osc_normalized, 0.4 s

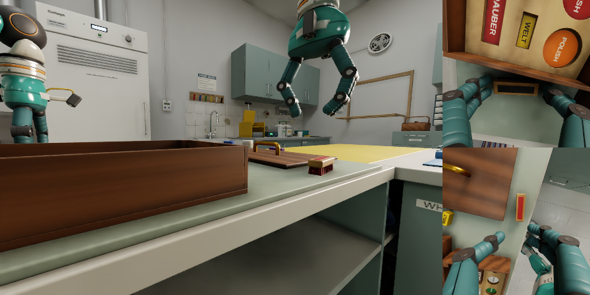R 455 -211 987, 0 0 -100, -77 -64 0, 37, tips 0 -28 146, 12 26 146, -12 26 146. L 563 312 897, 0 0 -100, -84 -54 0, 84, tips 0 51 146, 12 -50 147, -12 -50 147. Base. Camera 182 -13 942, 99 -14 -9, -14 -99 0

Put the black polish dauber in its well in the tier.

[0.000, 0.000, 0.000, 0.000, 0.000, 0.000, 0.42, 0.000, 0.000, 0.000, 0.000, 0.000, 0.000, 0.000, 0.000, 0.000, -0.006, -0.001, -0.012, 0.000, 0.000, 0.000, -0.30, 0.000, -0.023, 0.000, 0.000, 0.014, 0.000, 0.000, 0.013, 0.000, 0.000, 0.000, 0.000]
